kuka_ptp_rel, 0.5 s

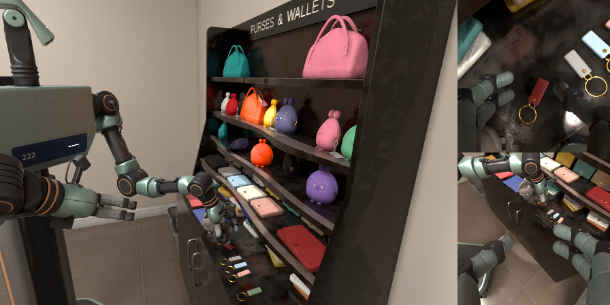R joints 36 17 99 81 -110 31, 525 -131 354, 2 83 -56, 99 7 14, 46, tips 0 -32 145, 12 31 147, -12 31 147. L joints 17 1 88 -12 -80 90, 601 300 59, 40 23 -89, 6 -97 -23, 47, tips 0 32 146, 12 -31 147, -12 -31 147. Torso joints 687. Camera 945 -489 630, -40 88 -28, 91 42 1

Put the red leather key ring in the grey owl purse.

R: PTP_REL {A1 -0.03, A2 0.02, A3 0.09, A4 0.03, A5 0.00, A6 0.05}
R: GRIP(45.9)
L: PTP_REL {A1 4.04, A2 2.94, A3 -3.55, A4 7.42, A5 -5.89, A6 -17.84}
L: GRIP(83.2)
L: SET_thumb({thumb_x 0.0, thumb_y 14.7, thumb_z 0.1})
L: SET_index({index_x 0.0, index_y -14.3, index_z 0.1})
L: SET_middle({middle_x 0.0, middle_y -14.2, middle_z 0.1})
